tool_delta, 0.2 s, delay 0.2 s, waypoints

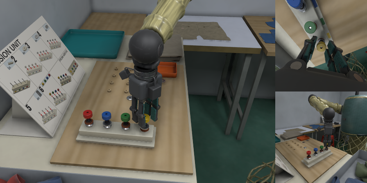R 21 519 599, 0 100 0, 78 0 63, 36. Base. Camera 1426, 0 58 81, 100 0 0

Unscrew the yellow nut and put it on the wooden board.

R500501499500500597500 B500500500
